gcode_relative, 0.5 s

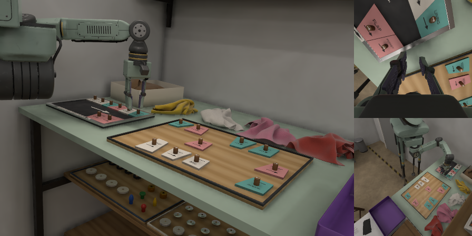R 563 269 79, -1 0 -100, 100 1 -1, 31. Base. Camera 248 -710 319, 43 86 -26, 90 -42 9

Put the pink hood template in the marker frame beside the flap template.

G91 G1 X108.7 Y-70.5 Z-1.6 A-0.1 B-0.2 C-0.5 S30.7
